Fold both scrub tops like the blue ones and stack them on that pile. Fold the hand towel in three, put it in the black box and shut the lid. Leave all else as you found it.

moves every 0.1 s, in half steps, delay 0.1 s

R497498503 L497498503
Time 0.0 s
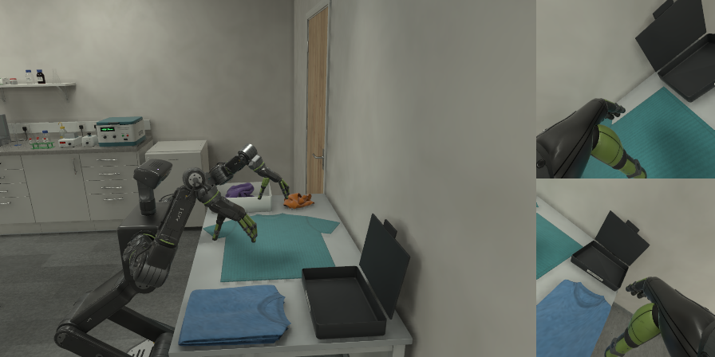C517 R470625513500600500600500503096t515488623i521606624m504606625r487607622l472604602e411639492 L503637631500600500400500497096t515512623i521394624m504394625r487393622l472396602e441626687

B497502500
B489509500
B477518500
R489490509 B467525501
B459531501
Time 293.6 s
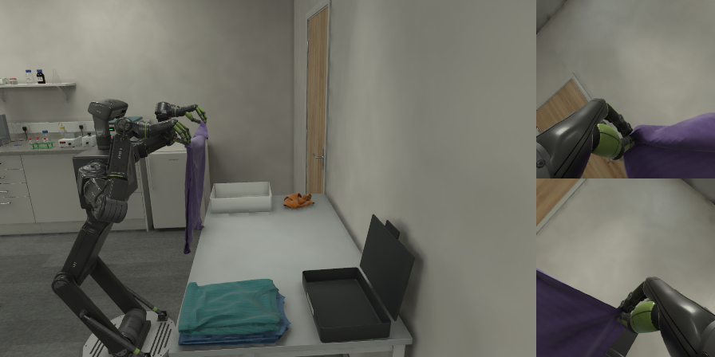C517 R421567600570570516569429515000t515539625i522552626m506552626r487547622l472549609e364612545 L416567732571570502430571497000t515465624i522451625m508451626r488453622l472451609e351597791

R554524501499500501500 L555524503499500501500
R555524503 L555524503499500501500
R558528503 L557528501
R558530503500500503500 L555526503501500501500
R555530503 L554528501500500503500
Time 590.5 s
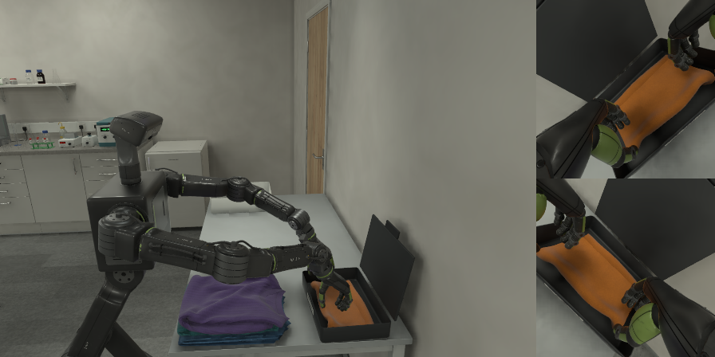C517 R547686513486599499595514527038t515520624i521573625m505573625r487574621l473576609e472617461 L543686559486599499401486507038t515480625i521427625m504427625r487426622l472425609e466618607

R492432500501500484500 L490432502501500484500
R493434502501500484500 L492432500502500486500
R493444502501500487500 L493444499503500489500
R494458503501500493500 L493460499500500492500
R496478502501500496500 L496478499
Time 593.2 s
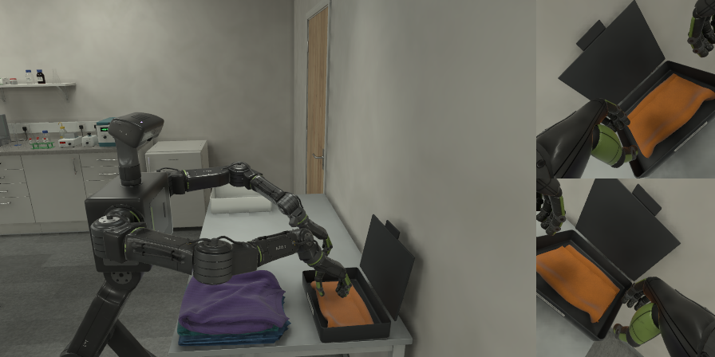C517 R544668501500600500598500519038t515520624i521573625m505573625r487574621l473576609e464608446 L542668560500600500400500507038t515480625i521427625m504427625r487426622l472425609e467606619

L490498543500492500500 B500502480
L490498546500492500500 B500501478
L489498547500490500500 B500501477
L487498546500490500500 B500502477
L487498548500490500500 B500502476
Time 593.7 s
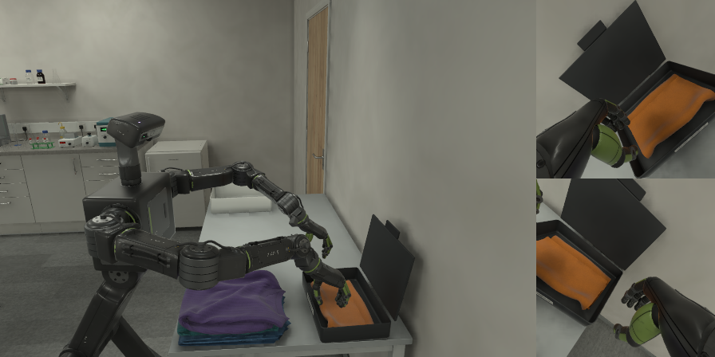C517 R541668489501600500599499511038t515520624i521573625m505573625r487574621l473576609e456607441 L542668560501600500400501506038t515480625i521427625m504427625r487426622l472425609e470606622

L487498551500492500500 B500502476
L487498551501490501500e485494530 B500502476
L489498550501490501500e484492529 B500501476
L489498550500490500500e484496529 B500501476
L487500548500490500500 B500502476
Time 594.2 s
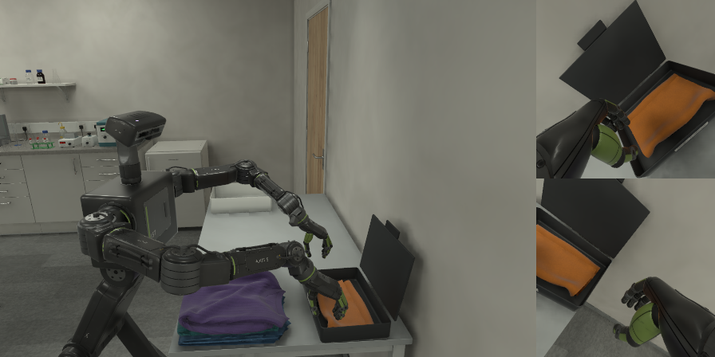C517 R536668476501600500600499502038t515520624i521573625m505573625r487574621l473576609e448607435 L542668560500600500400500507038t515480625i521427625m504427625r487426622l472425609e473605624

L489496547500490500500 B500502476
L490496548500492500500 B500502477
L490498546500492500500 B500501478
L488498541500492500500 B500501479
L488498539500492500500 B500501480
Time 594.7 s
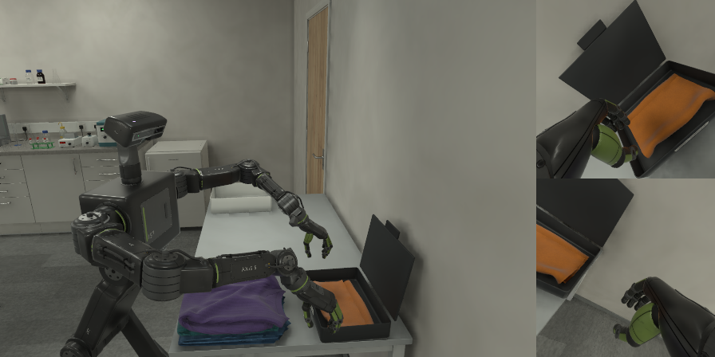C517 R531668464501600500600499494038t515520624i521573625m505573625r487574621l473576609e439607431 L542668560500600500400500507038t515480625i521427625m504427625r487426622l472425609e476605626

L490498537500492500500 B500502482
L491498536500492500500 B500502483
L491496533500494500500 B500501484
L492498529500496500500 B500501486
L494498524500496500500e493494513 B500501488
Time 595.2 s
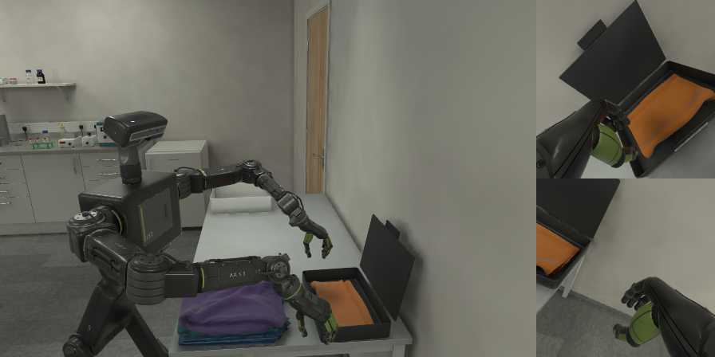C517 R526668455500600500599499487038t515520624i521573625m505573625r487574621l473576609e432607428 L542668560500600500400501507038t515480625i521427625m504427625r487426622l472425609e478606628

L493498519501496501500 B500501489
L495496517500496500500 B500500491
L495498514 B500500493
L495496509500498500500 B500500496
B500500497
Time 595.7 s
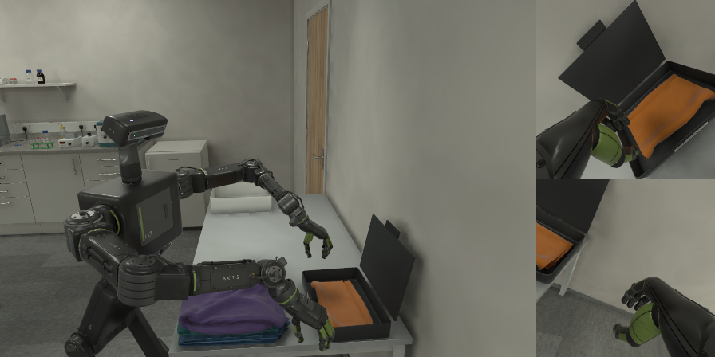C517 R523668451500600500599500484038t515520624i521573625m505573625r487574621l473576609e428607427 L542668560500600500400500507038t515480625i521427625m504427625r487426622l472425609e479605628

hold
L497498500
hold
hold
L506480500500498494500t500497500i500503500m500503500r500503500l501502500
L516462501500498489500t500493499m500501500
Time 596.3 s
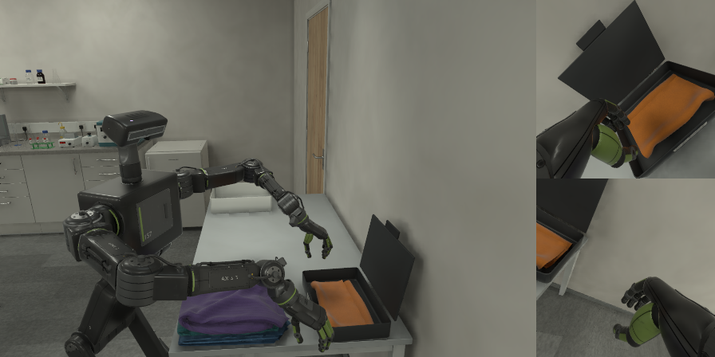C517 R523668450500600500599500483038t515520624i521573625m505573625r487574621l473576609e427607426 L542668559500600500400500507038t515480625i521427625m504427625r487426622l472425609e479605628

L528442499500496483500t500497500i500502500m500503500
L540432499501494479500l500501500
L550428500501494476500
L555430500499494475500t500501500
L559438501499494472500e509488484
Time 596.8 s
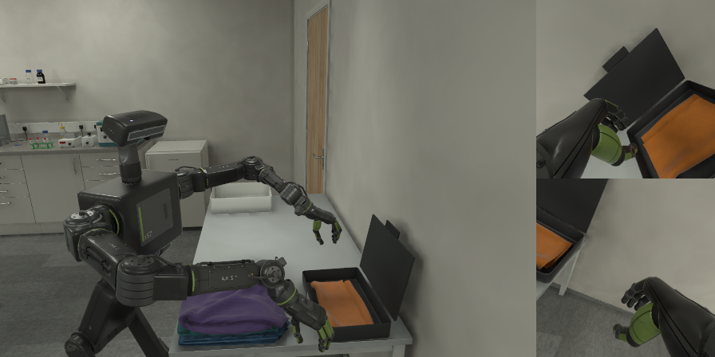C517 R523668450500600500599499483038t515520624i521573625m505573625r487574621l473576609e427607426 L553652560518598500402518502032t515476625i521430625m504430625r487429621l473427609e480602627

L565442501499494472500e512488478
L569448502499494475500e515490473
L569458502501494476500
L574460504501494476500
L575466502502494477500
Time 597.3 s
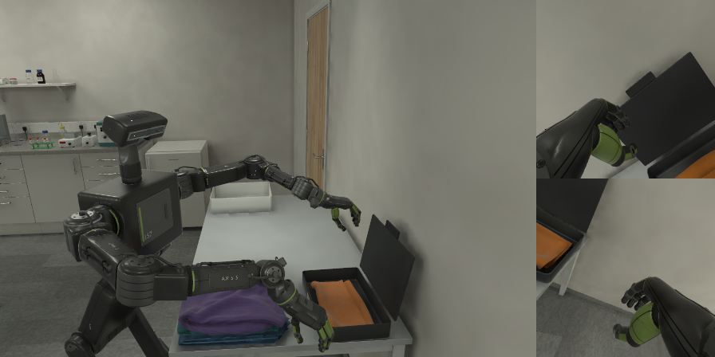C517 R523668450500600500599499483038t515520624i521573625m505573625r487574621l473576609e427607426 L573638560541591501409541497032t515477625i521430625m504430625r487429621l473427609e483599622

L578470502502494477500
L575476502501494479500
L562484501500496483500
L544490500501498487500e513502460
L520494499501498493500e508498474
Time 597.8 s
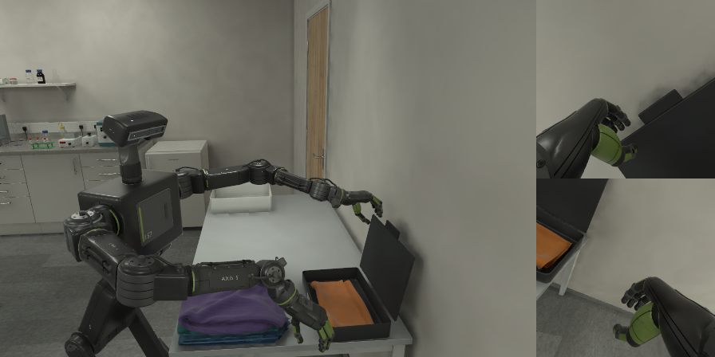C517 R523668450500600500599500483038t515520624i521573625m505573625r487574621l473576609e427607426 L592632561554584504416555493032t515477625i521430625m504430625r487429621l473427609e488601611

L503494500
hold
hold
hold
hold
L497498497
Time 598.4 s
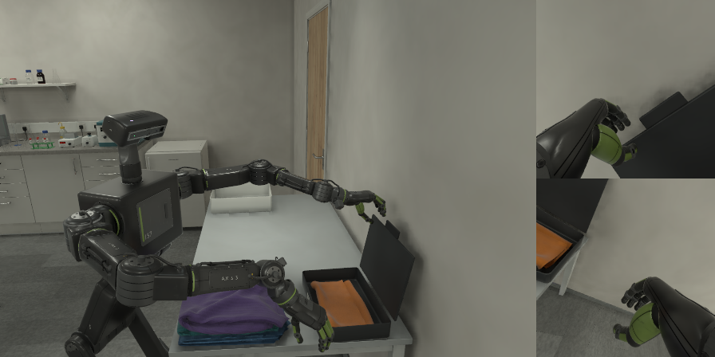C517 R523668450500600500599500483038t515520624i521573625m505573625r487574621l473576609e427607426 L595632561557582505418557493032t515477625i521430625m504430625r487429621l473427609e489601608

hold
L497496497
hold
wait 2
L497498500499500499500
L500502500
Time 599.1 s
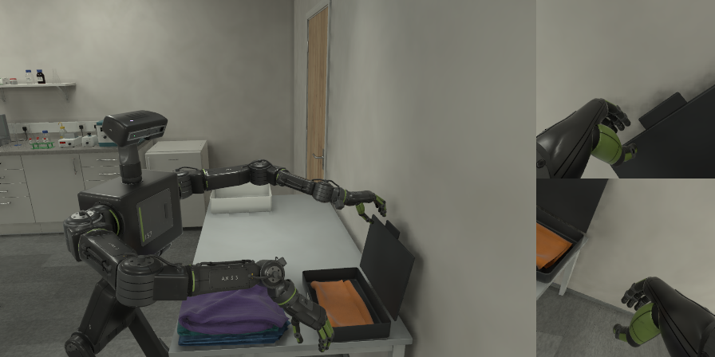C517 R523668450500600500599500483038t515520624i521573625m505573625r487574621l473576609e427607426 L595632561557582505418557493032t515477625i521430625m504430625r487429621l473427609e489601608

L504506501
L506504500
L504504498
L504506498
L503506500
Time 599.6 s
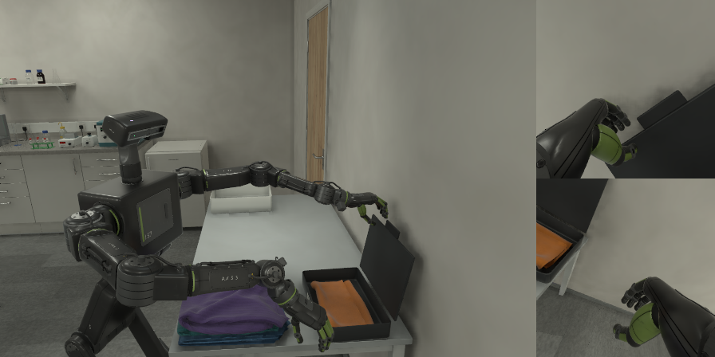C517 R523668450500600500599500483038t515520624i521573625m505573625r487574621l473576609e427607426 L597634561557582505418557493032t515477625i521430625m504430625r487429621l473427609e489602607

L501506499
L500508500
L500508500
L500508500
L499508501
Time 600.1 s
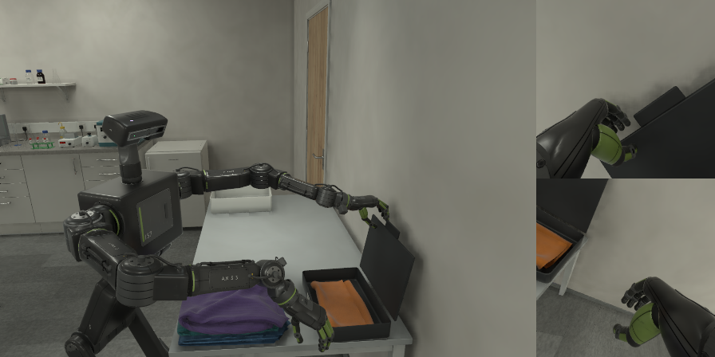C517 R523668450500600500599500483038t515520624i521573625m505573625r487574621l473576609e427607426 L599637561557582505418557493032t515477625i521430625m504430625r487429621l473427609e490604605

L497508500
L497508500
L497510497
L497510497500502500500
L497508497
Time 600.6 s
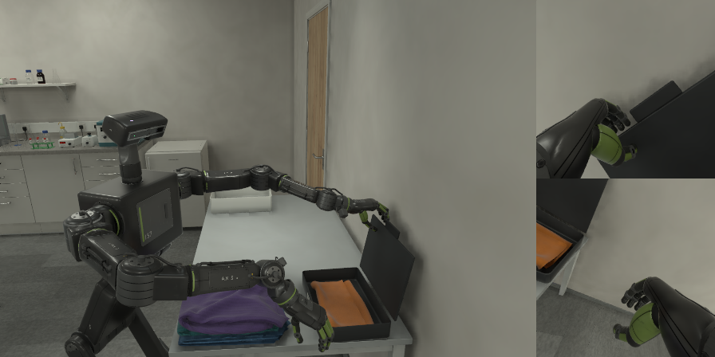C517 R523668450500600500599499483038t515520624i521573625m505573625r487574621l473576609e427607426 L599640561557582505418557493032t515477625i521430625m504430625r487429621l473427609e490605604

L497508500
L497508500
L497508500
L494508500
L492506500
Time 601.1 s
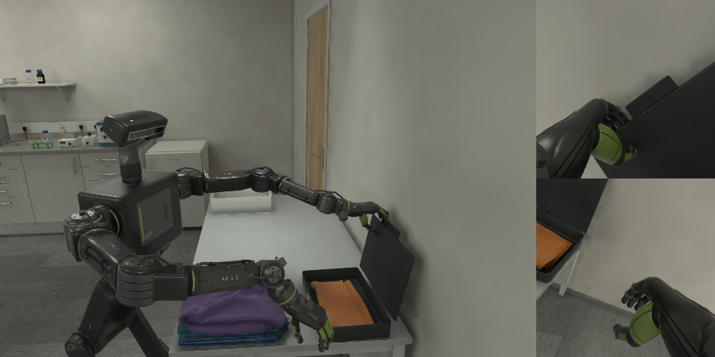C517 R523668450500600500599500483038t515520624i521573625m505573625r487574621l473576609e427607426 L599643561557582504418557493032t515477625i521430625m504430625r487429621l473427609e490607604

L489504500
L487504502
L487502502l500502500
L486500500
L484496499
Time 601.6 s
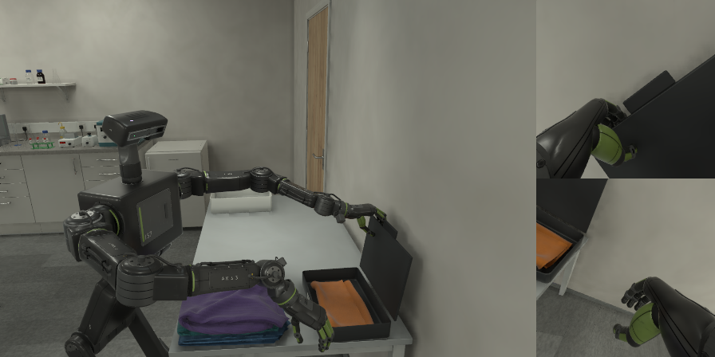C517 R523668450500600500599500483038t515520624i521573625m505573625r487574621l473576609e427607426 L597645561557582504418557493032t515477625i521430625m504430625r487429621l473426609e489608606

L484496499l500502500
L486496498
L486496495
L484496496
L484496496
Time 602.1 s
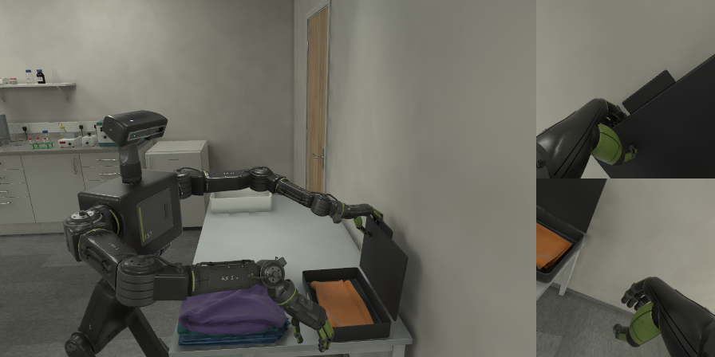C517 R523668450500600500599500483038t515520624i521573625m505573625r487574621l473576609e427607426 L594645561557582504418557493032t515477625i521430625m504430625r487429621l472427609e489608609

L486494495
L487492493
L487492493
L489494495e503492494
L491494497
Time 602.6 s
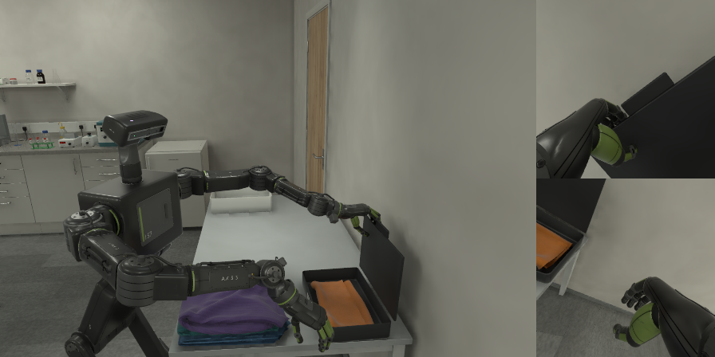C517 R523668450500600500599500483038t515520624i521573625m505573625r487574621l473576609e427607426 L591644560557582504418557493032t515477625i521430625m504430625r487429621l472428609e488608610

hold
hold
hold
L489498497
L480496495l500500499
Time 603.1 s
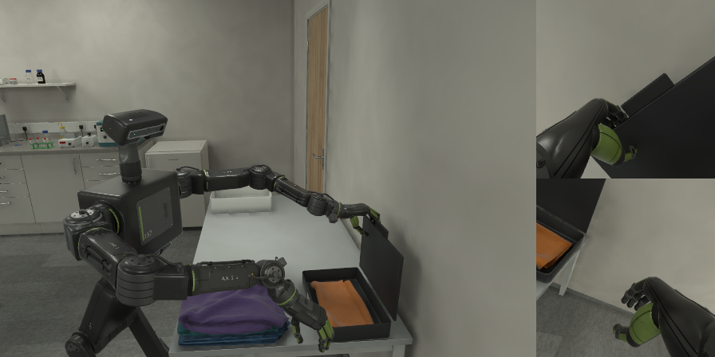C517 R523668450500600500599500484038t515520624i521573625m505573625r487574621l473576609e427606426 L591644560557582504418557493032t515477625i521430625m504430625r487429621l472428609e488606610

L470494491
L464494488
L461496483500498500500
L464498480
L467498474l501500501
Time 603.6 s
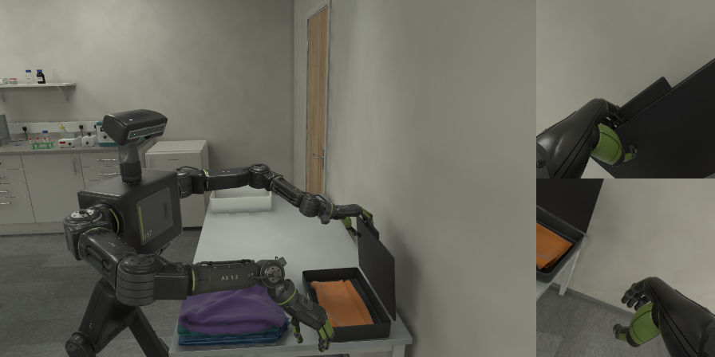C517 R523668450500600500599499483038t515520624i521573625m505573625r487574621l473576609e427606426 L583644557557582504418557493032t515477625i521430625m504430625r487429621l472427608e487606613

L469500468l500500501
L471502470
Re503500503 L471502473e505498486
L470504474e505498486
L468504475
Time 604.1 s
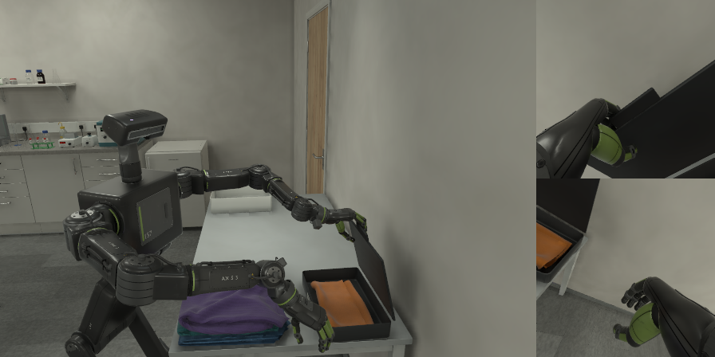C517 R523669450500600500599500483038t515520624i521573625m505573625r487574621l473576609e427606426 L575645549557582505418557493033t515477625i521429625m504430625r487429621l472427609e487607612

L468506478
L467508480
L466510481
L466510484
L464510488
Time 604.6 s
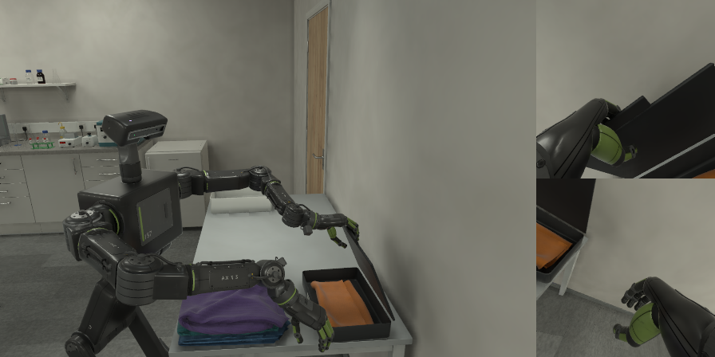C517 R523668450500600500599500483038t515520624i521573625m505573625r487574621l473576609e427606426 L567647544557582505418557493033t515477625i521429625m504430625r487429621l472427609e488608610

L463512490
L463514493e501506496
L462516494e500504500
L464518494e500510497
L469518495e500512497
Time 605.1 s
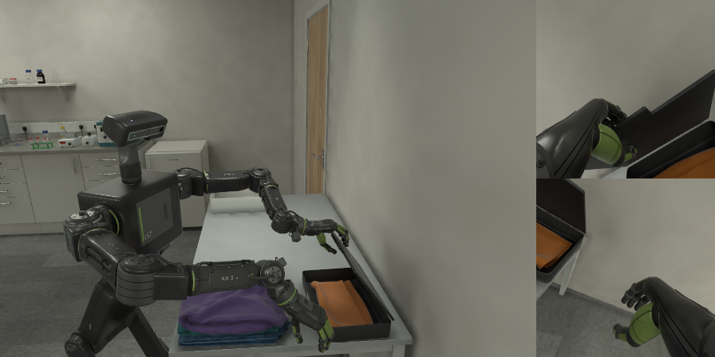C517 R523668450500600500599500484038t515520624i521573625m505573625r487574621l473576609e427606426 L557652542557582505418557493033t515477625i521429625m504430625r487429621l472427609e488610610

L474516495e501506496
L482512496
L490502499
L494498500
hold
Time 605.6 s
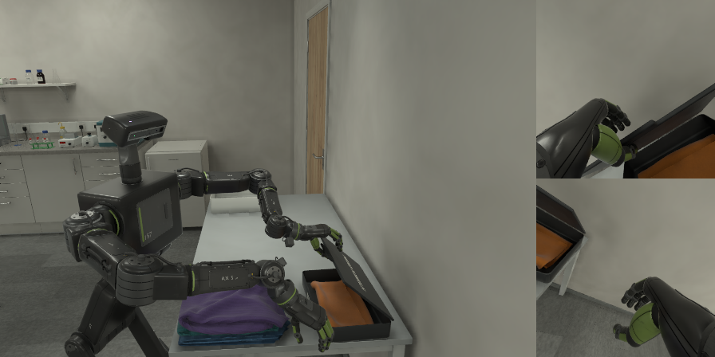C517 R523668450500600500599500484038t515520624i521573625m505573625r487574621l473576609e427606426 L553655541557582505418557493033t515477625i521429625m504430625r487429621l472427609e488611610

L497498500t500499500
Lt500505499i500495500m500494500r500494500l500494500
L493502499t500517499i500484500m500484500r500486500l501486500
L486510498t500517499r500486500l501488500
L480516495t500511500r500490500
L477520495l500497500
L476524496
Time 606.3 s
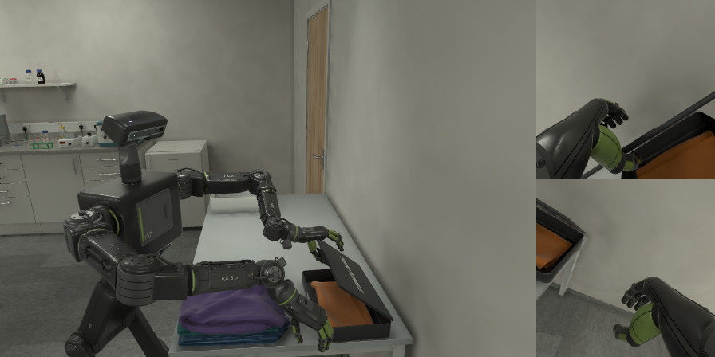C517 R523668450500600500599499483038t515520624i521573625m505573625r487574621l473576609e427606426 L551657540557582505418557493064t515493624i521414626m504415625r487415622l473414609e488613610

L474528498500502500500t500499500l499497500
L477528498
L480528501
L482528499
L482530499500500503500t500499501e501510490
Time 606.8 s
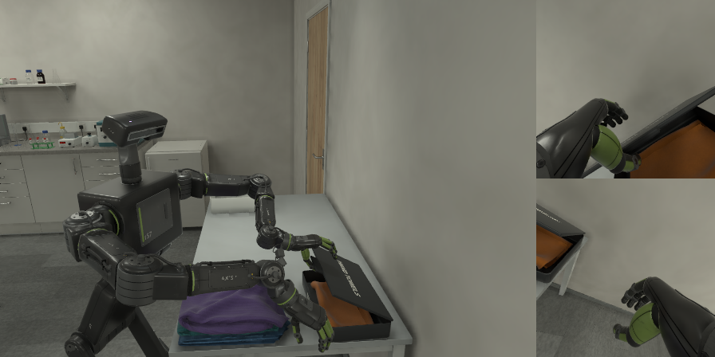C517 R523668450500600500599499483038t515520624i521573625m505573625r487574621l473576609e427606426 L545665540557582504418557493065t515493624i521414625m504414625r487414622l472411609e487617609

L483530500
L486530500
L486532500t501498500
L487530499500500503500
L487530499
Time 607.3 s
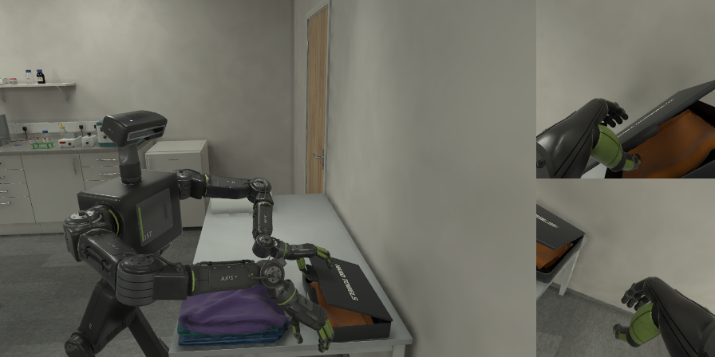C517 R523668450501600500599499483038t515520624i521573625m505573625r487574621l473576609e427606426 L541674539556583504418556493065t515493625i521414625m504414625r487414622l472411609e487621608

L487528499
L490524499
L493516499499500501500
L496506502
L499500501t499500500
